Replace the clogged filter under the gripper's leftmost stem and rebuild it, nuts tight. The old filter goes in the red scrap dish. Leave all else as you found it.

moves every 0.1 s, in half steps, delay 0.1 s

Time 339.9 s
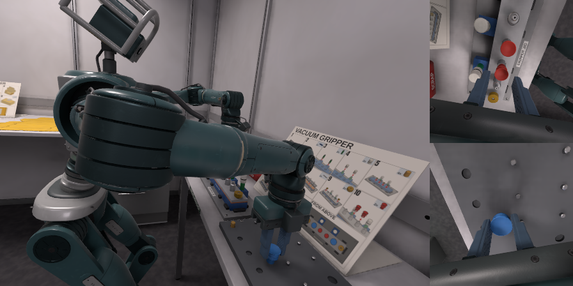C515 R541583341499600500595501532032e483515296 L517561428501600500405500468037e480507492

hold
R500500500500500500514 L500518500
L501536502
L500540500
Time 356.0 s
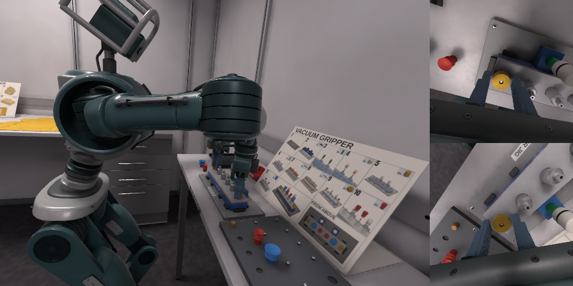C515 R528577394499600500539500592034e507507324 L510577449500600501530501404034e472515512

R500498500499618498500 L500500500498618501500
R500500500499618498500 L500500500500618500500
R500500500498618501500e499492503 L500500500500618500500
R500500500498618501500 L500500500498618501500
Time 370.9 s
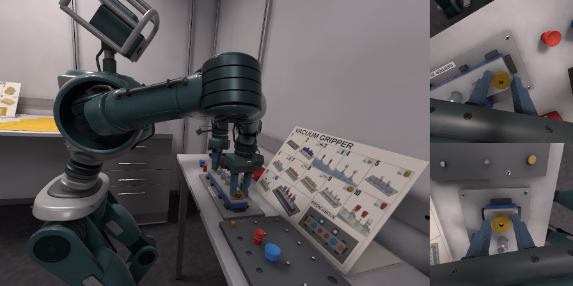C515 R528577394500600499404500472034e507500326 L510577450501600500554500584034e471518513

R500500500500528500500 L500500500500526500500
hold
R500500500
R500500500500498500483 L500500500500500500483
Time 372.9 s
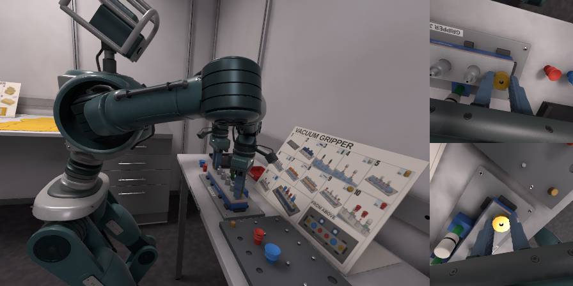C515 R528577394500600500472500404025e507502325 L509577449500600500458500591025e471518513

R500500500503382501500 L501500502503382498500
R501500502503382501500e499506496 L501500502503382498500
R501500502503380501500 L501500502502380499500
R501500502504380502500 L501500502502380499500
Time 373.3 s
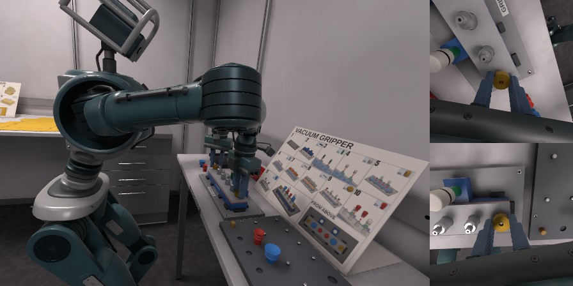C515 R528577394500600499565499424025e507504324 L510577449500600500401500515025e472517513

R501500502504380502500e499506496 L501500502502382499500e501490497
R501500502502380503500 L501500502502382499500
R501500502501380502500 L500500500503380498500
R498500501501382502500 L500500500503380498500
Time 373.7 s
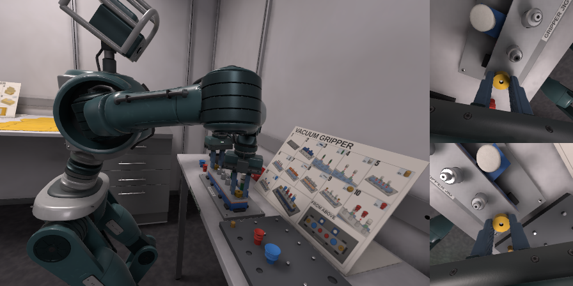C515 R529577394500600500600500501025e507506324 L510576449500600500425499434025e472516513

R498500501502382503500e500502500 L500500500502382499500
R498500501502380503500 L500500500502382499500
R498500501501380502500 L500498500503380498500
R498500501501380502500 L500498500503380498500e501486497
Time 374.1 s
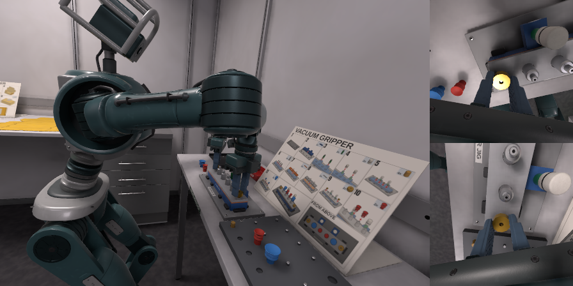C515 R529577394500600499563501578025e507507324 L510576449499600499503499400025e472515513

R498500501501380502500 L500498500503382498500
R498500501501382502500e501502502 L500498500502382499500
R498498501502382503500 L500498500502380499500
R498498501502380503500 L500498500502380499500
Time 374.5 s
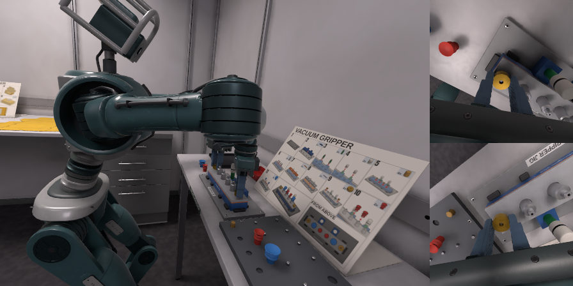C515 R529576394500600499481501598025e507508324 L510576450500600500578500438025e471513513

R498498501501380502500e499504496 L500498500502382499500
R500498500501388502510 L500498500502390499510
R500498500501430502509 L500498500502428499509
R499500498501474502500
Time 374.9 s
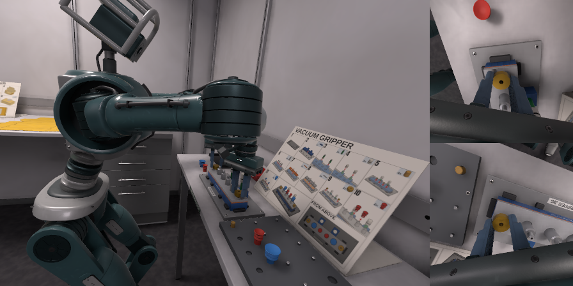C515 R529576394500600499419500559029e508509324 L510576449500600499600500507031e471513513

hold
R500500500500508500500 L500502500500508500500
R500500500500548500500 L500502500500546500500
R500500500499592498500e499492503 L500500500501590502500
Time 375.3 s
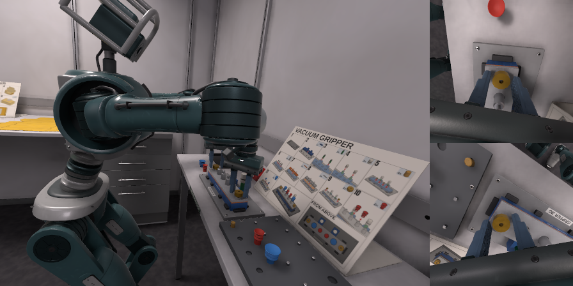C515 R528576394499600499414500551034e507509323 L510576449500600500598500517034e471512513

R500500500499612498500 L500500500501612502500
R500500500500616500500 L500500500498614501500
R500500500500618500500e499496498 L500500500498614501500
R500500500498618501500 L500500500499616503500
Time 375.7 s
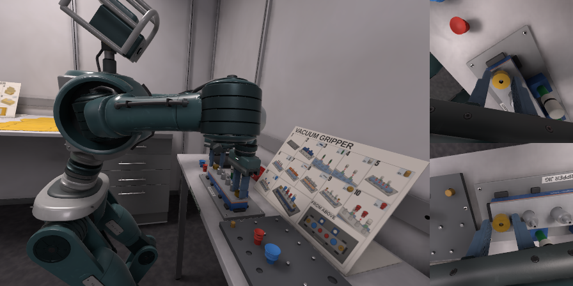C515 R528576394499600500471500596034e507508323 L510576449500600500585500447034e472514513

R500500500498618501500 L500500500501616502500
R500502500498616501500e499492503 L500500500500616500500
R500500500499616498500 L500500500498616501500
R500500500499618498500 L498500501498614501500
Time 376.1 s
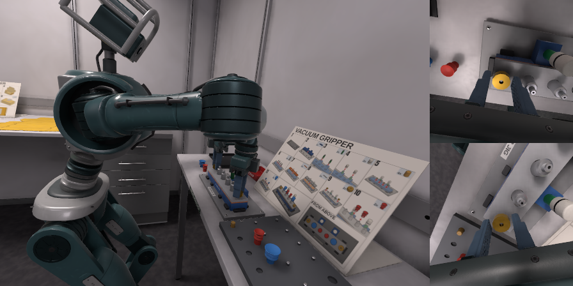C515 R528577394499600500554501584034e507507324 L510576449500600501516501401034e472515512

R500500500500618500500e498494501 L500500500498614501500e501498502
R500500500498616501500 L500500500500616500500
R500500500497616499500 L500500500500616500500
R500502500497618499500e499492503 L500500500499616503500
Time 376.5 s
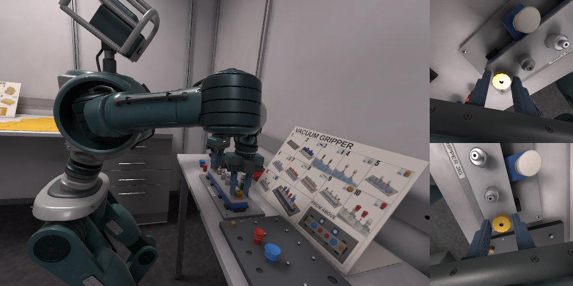C515 R529576394499600500600501503034e507506324 L509576450500600501429501430034e472516513

R500500500499618498500 L500500500499614503500
R500500500499618498500 L500500500500614500500
R498500501500616500500e498492501 L500500500500616500500
R500500500500616500500 L500500500499616503500
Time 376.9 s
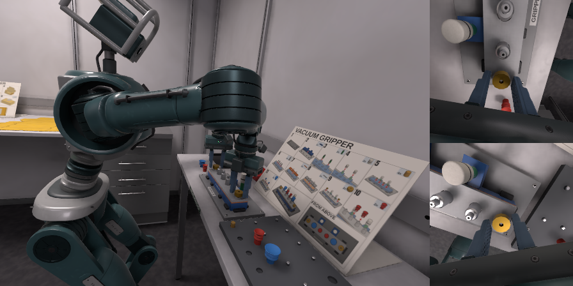C515 R529577394500600500575500433034e507504324 L510576450500600501400500496034e472516513

R500500500498618501500 L500500500499614503500
R500500500498618501500e501490504 L500500500498614501500
R500500500497616499500 L500500500498616501500
R500500500497608499500 L500500500500608500500
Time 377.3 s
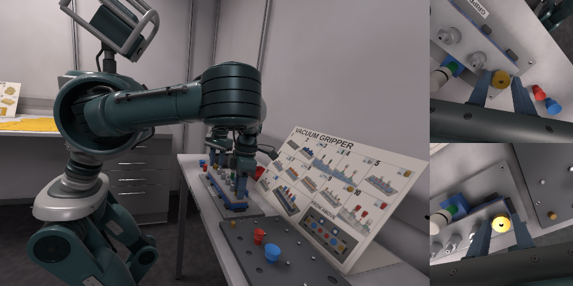C515 R529577394499600500488500401034e507502325 L510576450500600500439500579034e471517513

R500500500500570500500 L500500500500568500500
hold
R500500500500504500500 L500500500500504500500
hold
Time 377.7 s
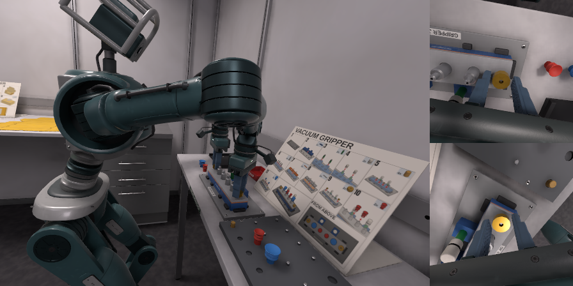C515 R528577394500600500448500414034e507502325 L510576450501600500476500597034e471518513

hold
R500500500500500500483 L500500500500500500483
hold
hold
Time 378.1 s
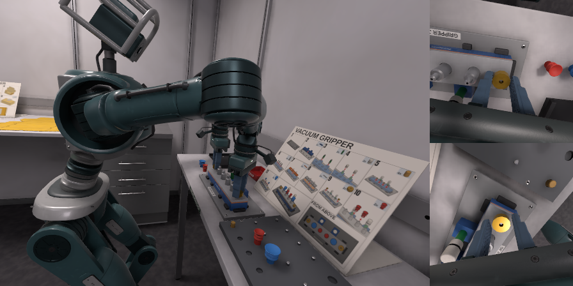C515 R529577394499600500448500414027e507502325 L510576450501600500476500597028e471518513

hold
R500500500500492500500 L500500500500492500500
R500500500500456500500 L500500500500456500500
R500500500500416500500e499502498 L500500500500418500500e503492498
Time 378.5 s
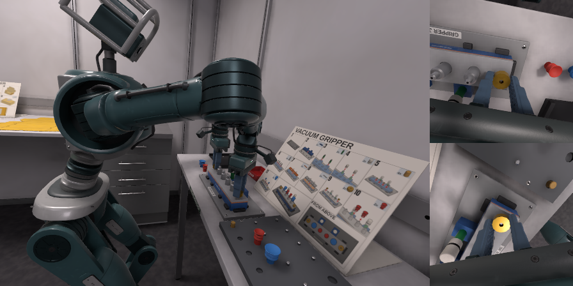C515 R529577394499600500460500408026e507502325 L510576450501600500464500593027e471518513

R500498500502398499500 L500498500502400499500
R500498500502394499500 L500498500502396499500
R500498500503394501500e499504496 L500498500502396499500
R500496500503394501500 L500498500502394499500
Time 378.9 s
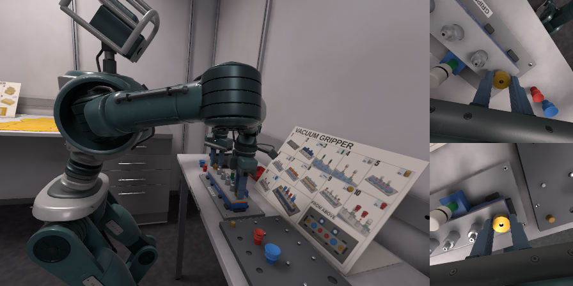C515 R529577394500600500535500406026e507503325 L510576450500600501410500543027e472516513

R500496500503394501500 L500496500502394499500
R500496500501392502500 L500496500501396497500
R500496500501392502500e500502500 L500496500501396497500
R500496500503394501500 L500496500501396497500
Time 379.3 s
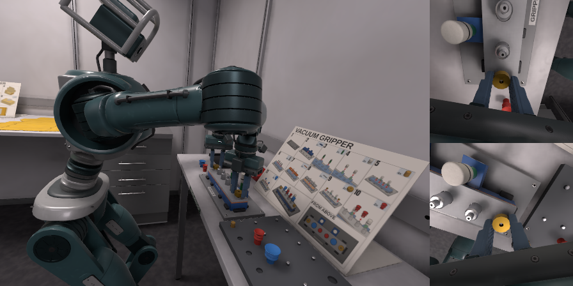C515 R529577394499600500586500450026e507505324 L510576449500600501403500478027e472516513

R498496501503394501500 L500496500501396497500e498488501
R498496501501394502500 L500496500502394499500
R498496501501394502500 L500496500502394499500
R500496500501392502500e501502502 L500496500503396498500
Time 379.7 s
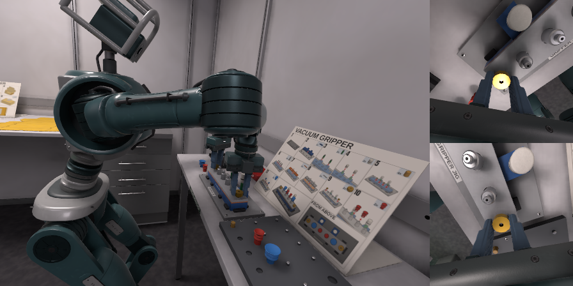C515 R529576394499600500594501534026e507506324 L510576449499600500454499411027e472515513

R500496500503392501500 L500496500503396498500
R500496500502394499500 L500496500502396499500
R498496501502394499500 L500496500502394499500
R498496501500394500500e501500502 L500496500503394498500
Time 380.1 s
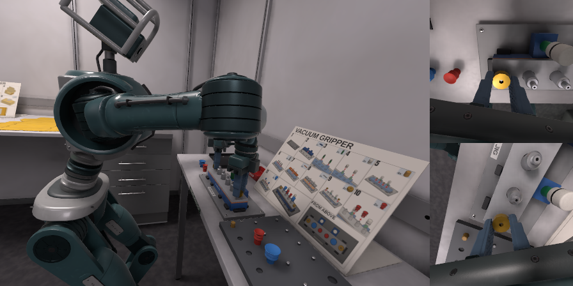C515 R529576394499600500551501586026e507507324 L510576449499600500519500402027e472514513

R498496501501394502500 L500496500503396498500
R500496500501392502500 L500496500502396499500
R500496500503392501500e500502500 L500496500502394499500
R500496500503394501500 L500496500502394499500
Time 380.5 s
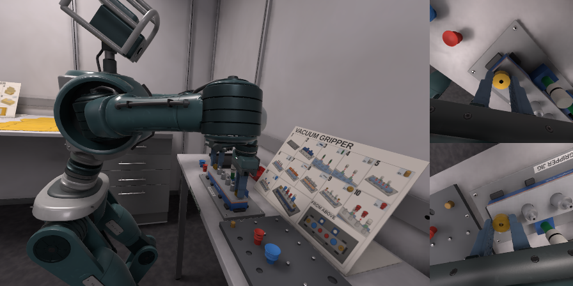C515 R529576394499600500465500594026e507508323 L510576450500600500588500452027e472513512

R499500498502394499500 L500496500502396499500
R499502498500400500500 L498500501500404500500e498492501
R500500500500438500500 L498500501499438498500
R500498500500476500500 L500500500500476500500
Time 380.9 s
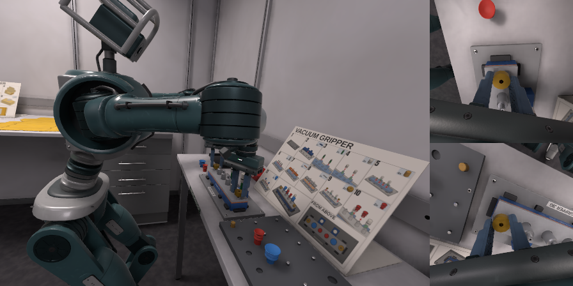C515 R529576394499600500416500554026e507509323 L510575450500600500599500514027e471512513

hold
hold
R500494500 L498494501
R500488500 L498488501
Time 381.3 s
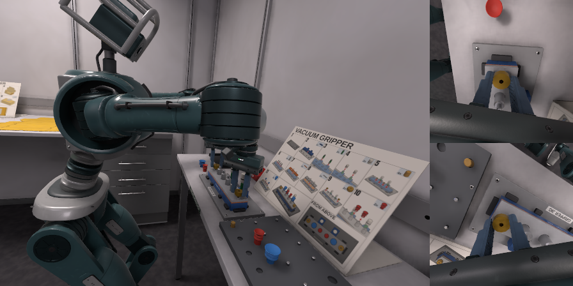C515 R529576394499600500414500552026e507509323 L510575450500600500599500516027e472512512

R500482500 L500482500
R502480499500504500500 L501480502500504500500
R514484485500520500500 L503484515500522500500
R530488467500538500500 L504490534500548500500
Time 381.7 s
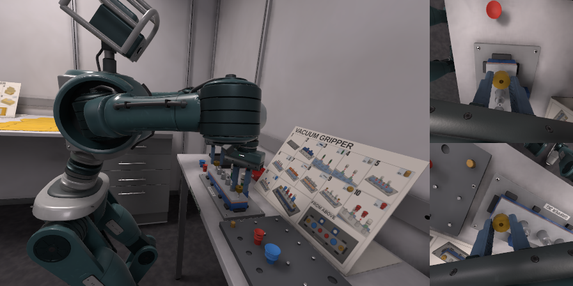C515 R529572394500600500416500554026e507508323 L510572450500600500599500513027e471510512

R551496447500558500500e483496475 L507496556498576501500
R567504432500572500500 L508502572498598501500
R574516427499584498500 L509512576498608501500
R568530429497592499500 L508522568500612500500
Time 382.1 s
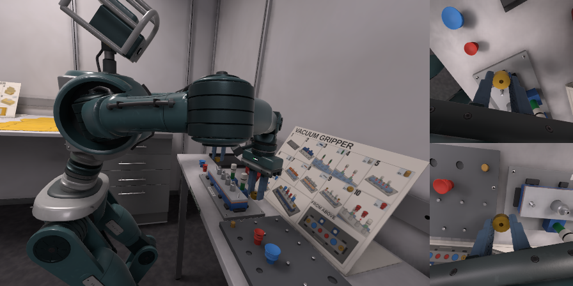C515 R542573380499600500456499590026e503509316 L511572465500600499584500446027e464513522

R551548447499586498500 L507536556500612500500e478514525
R532558468499574498500 L505546543500610500500
R514554485500550500500 L504556527500604500500
R505538497500526500500 L500560514500594500500
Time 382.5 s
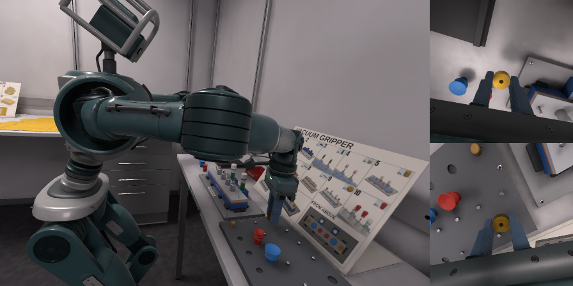C515 R550584371499600500508500600026e503513315 L513581474500600500520500402027e461517526

R498520501 L499550506500564500500
L501534502500534500500
L500516500
L499506498500504500500
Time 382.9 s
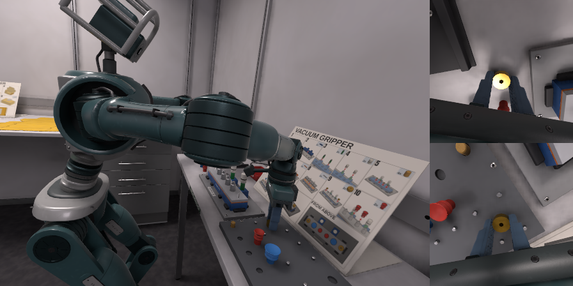C515 R550586372500600500512500599026e503514315 L513589475500600500489500401027e461521526

hold
hold
L500500500500500500500
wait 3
R500500500500502500512 L500500500500500500511
hold
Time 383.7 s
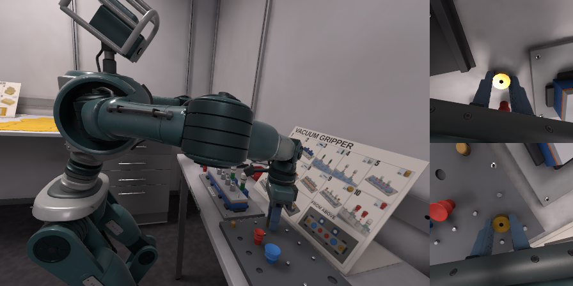C515 R550586372499600500511500599026e503514315 L513589475500600500488500401027e461521526

hold
hold
hold
L500482500498506501500
